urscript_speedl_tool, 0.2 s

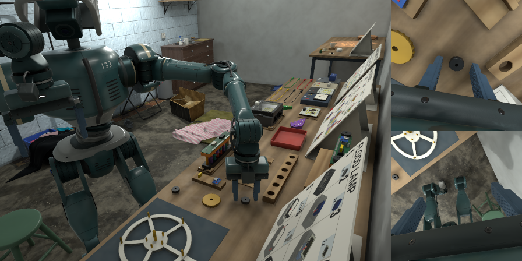R -322 246 495, 0 100 0, -80 0 -59, 110. L 113 503 588, 0 100 0, 100 0 -6, 46. Base. Camera 1328, -3 44 90, 100 6 0

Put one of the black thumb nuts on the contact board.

speedl(in_tool([0.000, 0.000, 0.000, 0.00, 0.00, 0.00]), a=5) # right
rq_move(0) # right
speedl(in_tool([0.002, -0.003, 0.040, 0.00, 0.00, 0.00]), a=5) # left
rq_move(148) # left
set_base([0.000, 0.000, 0.00])
